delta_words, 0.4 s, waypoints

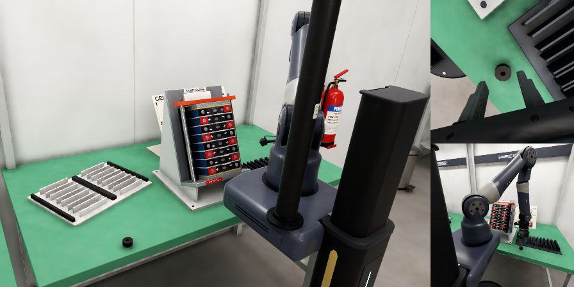R 308 642 1222, 0 100 -1, -28 1 96, 46. Base. Camera 704, 3 40 92, 100 -8 0

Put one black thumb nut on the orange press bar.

R right 1 down 6 tipaway 1 cw 1 B500500500
